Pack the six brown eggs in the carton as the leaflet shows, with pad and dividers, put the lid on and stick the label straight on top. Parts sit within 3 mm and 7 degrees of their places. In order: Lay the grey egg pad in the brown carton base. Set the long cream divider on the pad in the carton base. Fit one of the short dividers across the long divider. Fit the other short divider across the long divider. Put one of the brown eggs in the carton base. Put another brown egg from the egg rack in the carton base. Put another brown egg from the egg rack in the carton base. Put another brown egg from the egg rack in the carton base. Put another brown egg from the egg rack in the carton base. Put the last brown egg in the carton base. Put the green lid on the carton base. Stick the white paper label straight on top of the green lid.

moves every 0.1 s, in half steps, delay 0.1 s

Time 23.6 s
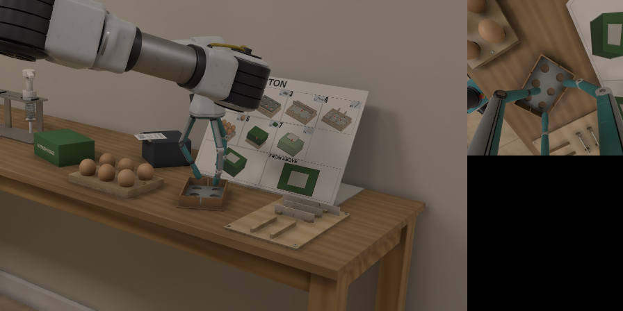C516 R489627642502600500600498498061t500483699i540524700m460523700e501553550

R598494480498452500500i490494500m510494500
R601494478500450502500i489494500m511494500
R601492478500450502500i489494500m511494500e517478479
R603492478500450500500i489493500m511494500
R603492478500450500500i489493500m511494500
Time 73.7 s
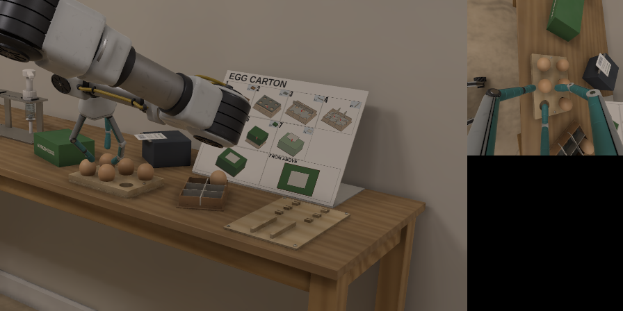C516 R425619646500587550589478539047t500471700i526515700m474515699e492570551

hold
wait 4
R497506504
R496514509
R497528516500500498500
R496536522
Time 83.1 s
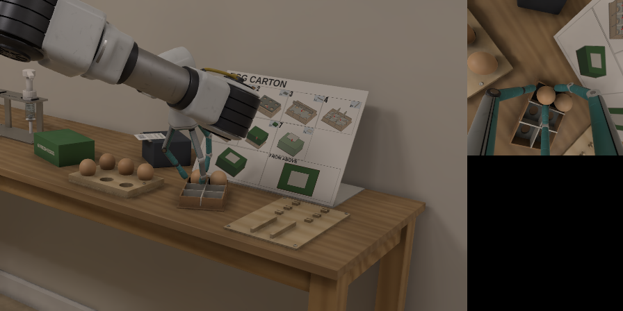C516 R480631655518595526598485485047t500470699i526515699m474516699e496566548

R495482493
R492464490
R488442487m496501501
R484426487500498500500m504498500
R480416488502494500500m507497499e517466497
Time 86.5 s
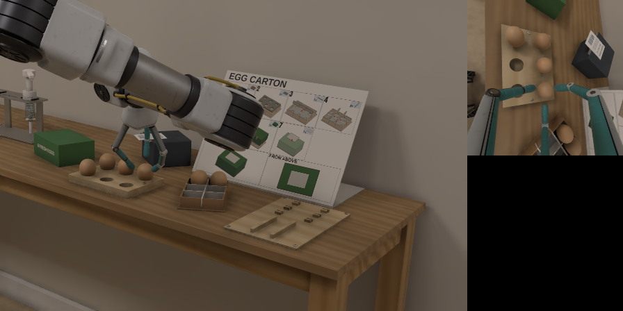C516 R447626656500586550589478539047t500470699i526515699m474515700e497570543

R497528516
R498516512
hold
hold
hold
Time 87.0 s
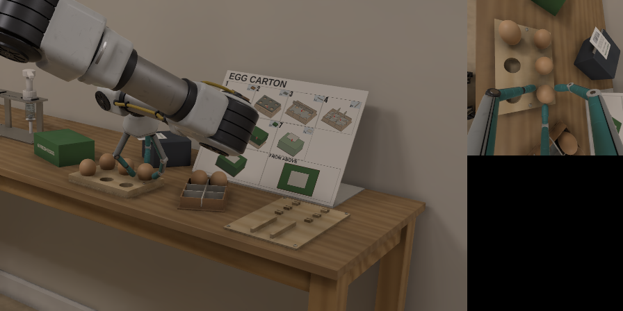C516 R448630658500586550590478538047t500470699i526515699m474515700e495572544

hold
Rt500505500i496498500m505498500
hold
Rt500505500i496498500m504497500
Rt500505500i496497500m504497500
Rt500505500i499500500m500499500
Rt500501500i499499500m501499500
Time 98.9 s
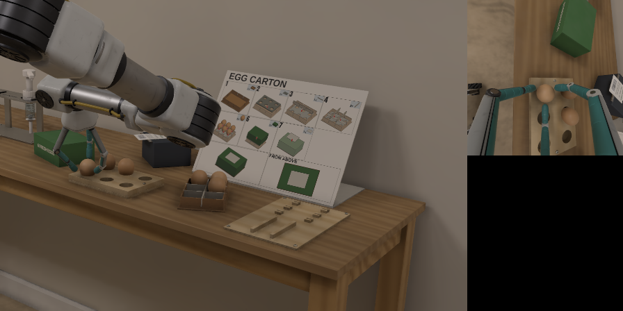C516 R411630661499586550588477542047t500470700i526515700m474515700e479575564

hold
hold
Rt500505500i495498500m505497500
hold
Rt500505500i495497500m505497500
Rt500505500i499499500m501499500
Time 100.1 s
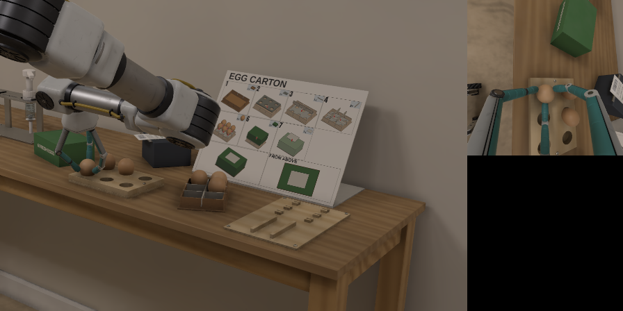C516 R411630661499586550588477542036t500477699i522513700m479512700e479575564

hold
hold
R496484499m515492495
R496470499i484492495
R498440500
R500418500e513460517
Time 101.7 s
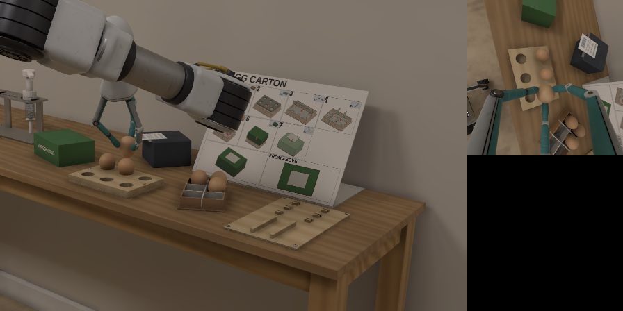C516 R443612650508591540597484518034t500479698i522513700m479512700e495563552

R630496454489536502500e544482436
R630498454490536500500e542480437
R623500458492534500500
R610508464492532498500t500509498m516493495
R583522476494524499500
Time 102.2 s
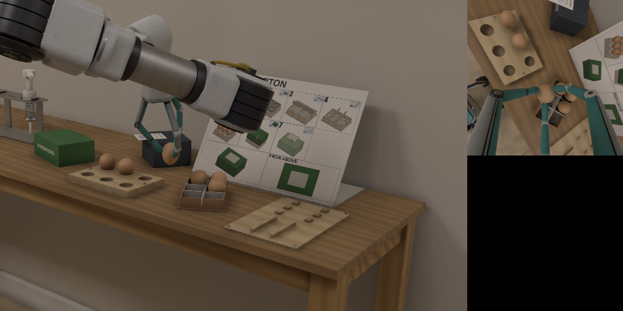C516 R469612641515594531599486495034t500479698i522513700m479512700e503560540

R556534487496516497500
R531540496
R514538501498504498500
R504526501
R500514500
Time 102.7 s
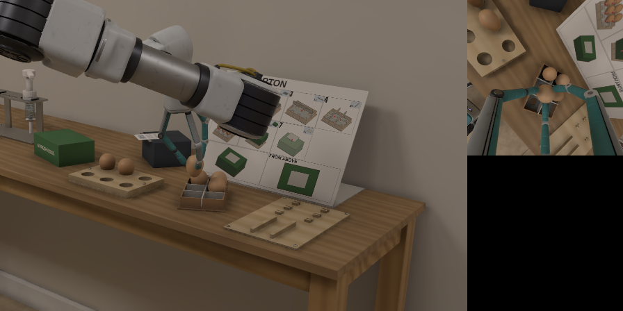C516 R479619639518595527598485486034t500479699i522512700m480512700e503562537

hold
hold
hold
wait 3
R498506502
R499516504
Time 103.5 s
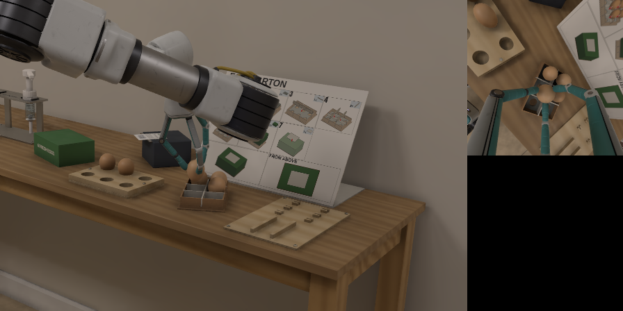C516 R479620639519595527598485486034t500479699i522512700m480512700e503563537

R499530506
R499538504
R499540504502500500500i483493495m515492495
R500538500e498510491
R500530502
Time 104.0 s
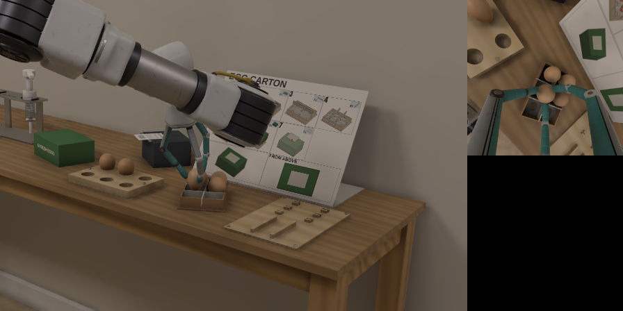C516 R480628640518595527598485486034t500479699i522513700m479512700e502566537

R500522500
hold
hold
R498500500
hold
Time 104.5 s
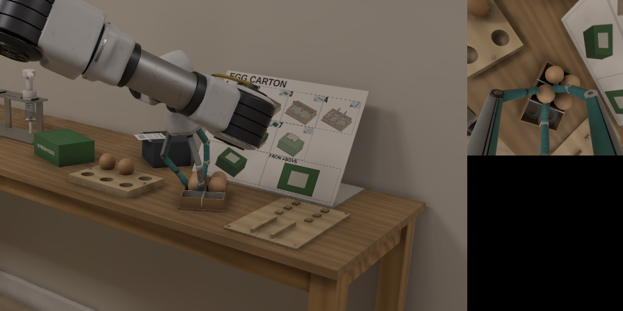C516 R480631640518594527598485486034t500479699i522513700m479512700e502566536

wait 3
Rt500506498i487494496m512495496
Rt500502500i496498499m504498499
Rt500499500i501500500m499500500
Rt500499500i501501500m499501500
Rt500498500i501501500m499501500
Rt500498500i502501500m498501500
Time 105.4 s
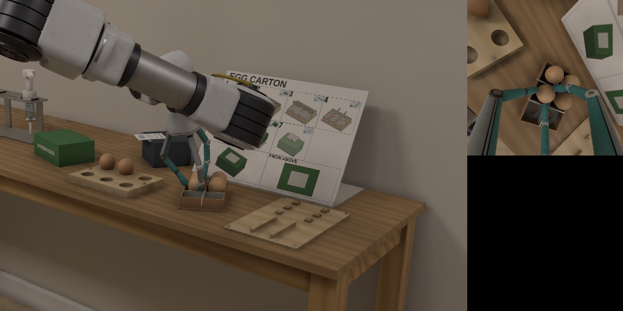C516 R480631640518594527598485486038t500477699i524514700m478513700e502566536

Rt500496500i504502500m496502500
Ri503502500m497502500
Ri501501500m497502500
Rm497501500
hold
Rm496501501
hold
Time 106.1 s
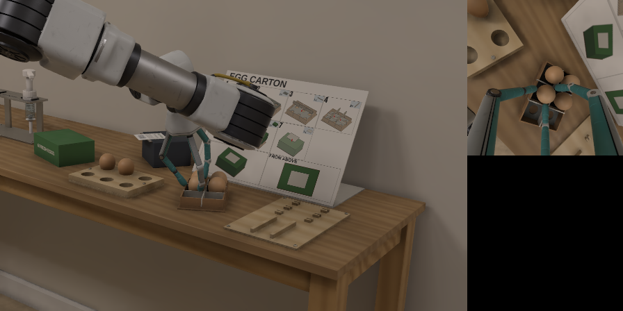C516 R480631640518594527598485486045t500473699i527516700m476515699e502566536

hold
R495488495m496501501
R493474492
R490452488m496501501
R486432487t500499500i499499500m501500500
R479418492500496500500t500498501
R469416500502492500500m502499499
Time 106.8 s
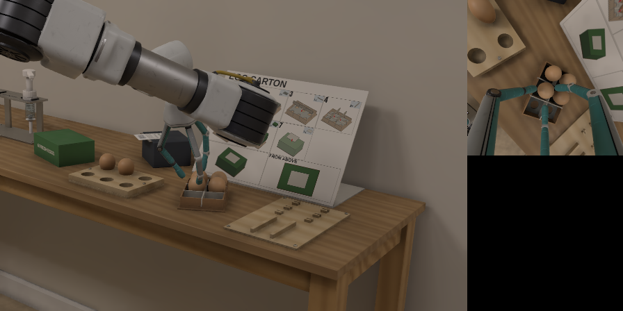C516 R478622638518594528598485486047t500472699i526515700m473516700e503564536

R444436515504480501500e501478523
R416462532508468500500t500499500e492490531
R395484542511458498500e484502538
R382496549513454499500e475512542
R377500550515452497500e473516543
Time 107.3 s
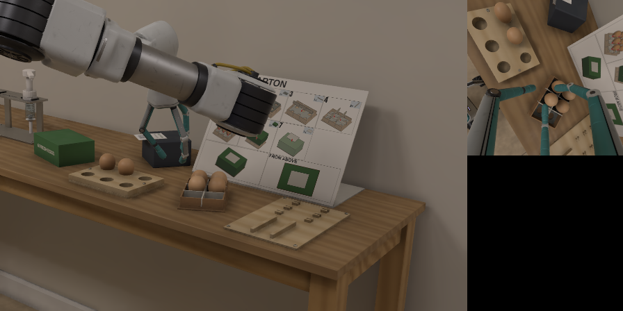C516 R463614645512593535599485506047t500470700i526515700m474515699e501562542

R377502552515452495500e469518543
R379502552518454493500e469518543
R383504551518456493500
R400510547515464495500
R422516539513472497500
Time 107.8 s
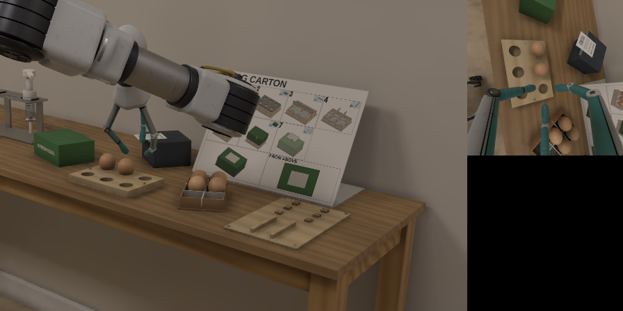C516 R440615656503588547592479533047t500470700i526515700m474515699e494566552

R453522531509482498500
R475524523
R489518514
hold
hold
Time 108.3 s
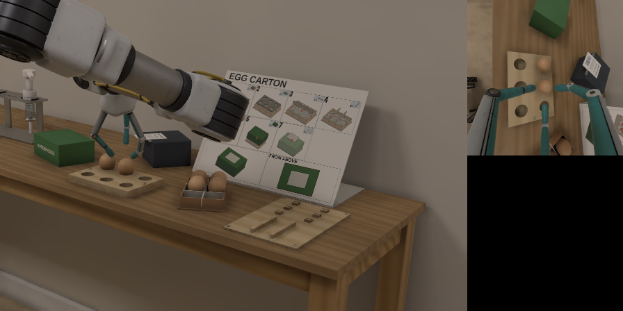C516 R434619661500586551589477539047t500470700i526515700m474515699e491569554

hold
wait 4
R499506504
R498514508
R499528516
R498536520
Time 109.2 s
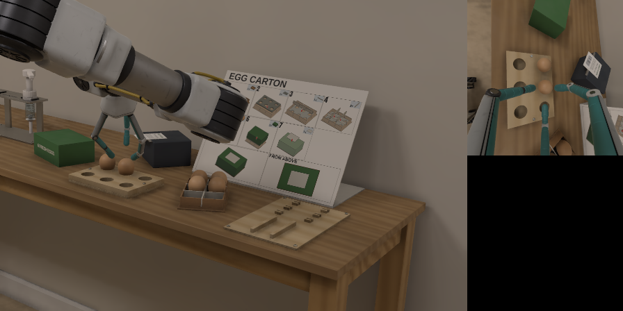C516 R434621661500586551589477539047t500470700i526515700m474515699e490570554

R497540524e488510508
R497538524
R498534520
R499528516
hold
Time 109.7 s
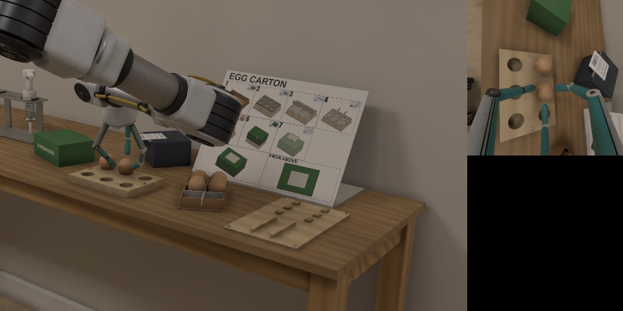C516 R434628666500586550589477539047t500470700i526515700m474515699e488572556

R497508505
hold
hold
hold
Rt500503500i497498500m502499500
Rt500505500i495497500m504498500
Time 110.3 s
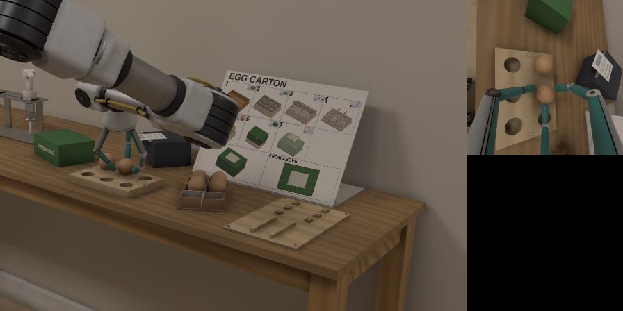C516 R434630667500586551589477539046t500471700i525515700m474515699e487572556

Rt500505500
Rt500505500i495497500m504498500
Rt500505500i499500499m504498500
Rt500505500m500501500
Rt500503499i495497498m503498499
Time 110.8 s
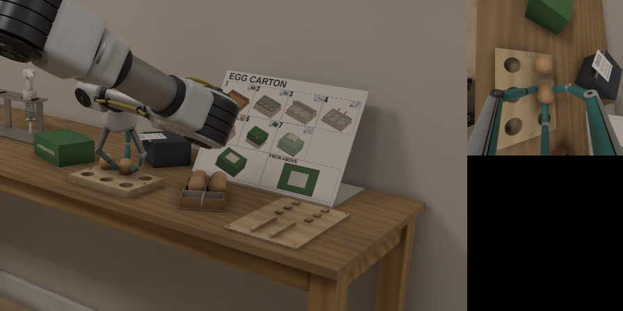C516 R434630667500586551589477539037t500478700i523514700m477513700e487572556

Rt500506498i488493497m509494497
Rt500506497i487491496m512492496
Rt500507498i488493497m511494497
hold
Rt500508498i488494497m511495497
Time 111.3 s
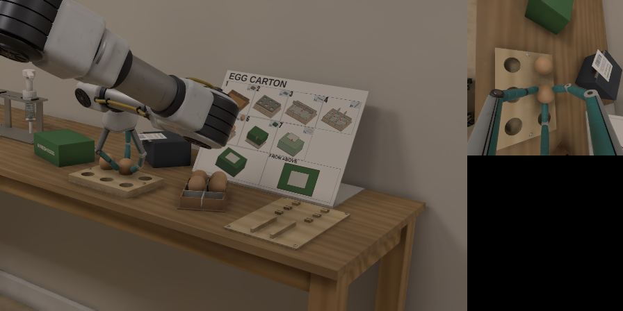C516 R434630667500586551589477539035t500478699i521512699m478512699e487572556

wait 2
R498486500
R498470500
R498442500
R498420498e514462511
R508408491498504502500e521456508
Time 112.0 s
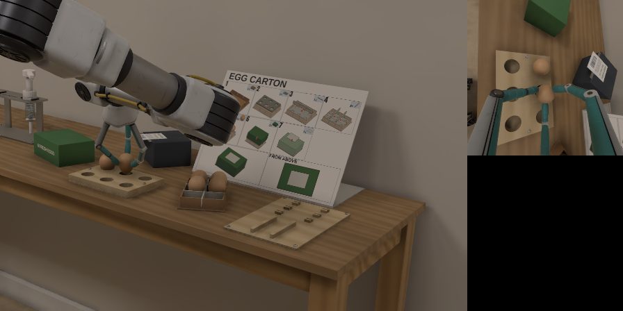C516 R434625667500586551589477539035t500478699i521512699m478512699e488571557

R521410480496508501500e527454499
R549434459493516503500i487493497m512494497e535466477
R573458442489522504500t500509497i486492496m513493496e544474454
R595480426487528505500t500510497i484492495m515493496e550482435
R605490420487532505500e552484427
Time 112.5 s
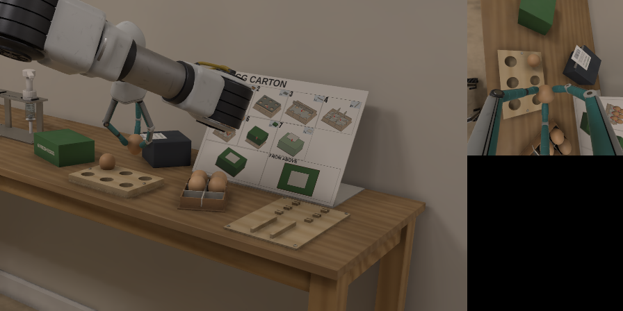C516 R444612659503588546593481531034t500479699i521512700m478512699e495563552

R609496416487534503500t500508498i486493496m513494496e551486423
R607496416487536503500t500506499i489494497m511495497e547484422
R607496416487536501500e543484421
R607496416487536501500e539482420
R609496416487536501500e537480418
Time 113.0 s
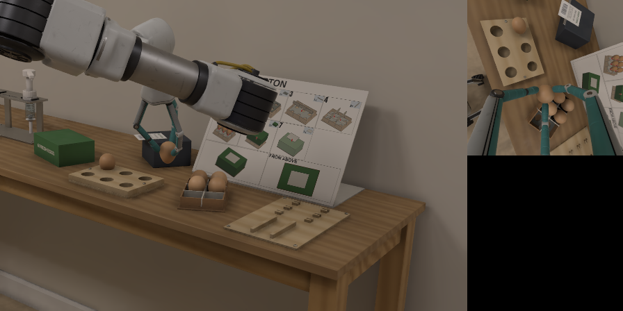C516 R467612642511592538598485509035t500478699i521512700m478513699e504560537

R609498418489536502500t500507498i488494496e535478419
R602500423490532500500t500508498i486493496m513494497
R590510433492528498500t500510497i485492495m514493496
R567522453494522499500
R545534471494516499500
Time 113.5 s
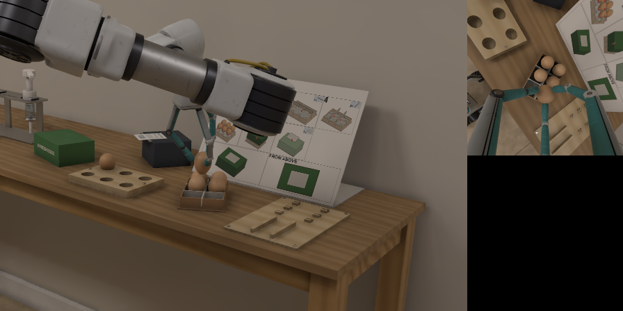C516 R487613628517594529598485489034t500479699i521512700m479513699e510557523

R525540489t500509498
R511538498
R502526500
hold
R498502500
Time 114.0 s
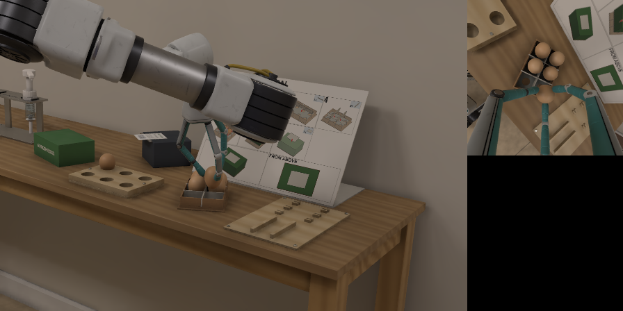C516 R490620626518595527598485486034t500479699i521512700m479513699e509559522

hold
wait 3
Ri484493495
hold
hold
R500506502t500507498i487494496m513494496
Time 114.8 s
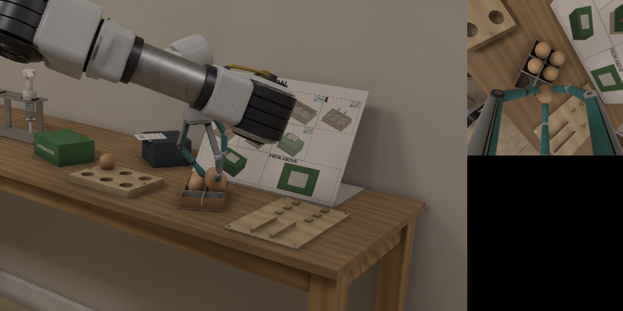C516 R490620626518595527598485486034t500479699i521513700m478513699e509560522

R501516504t500506499i489494497m511495497
R501530504
R501538504
R500540502i488495497
R500538502
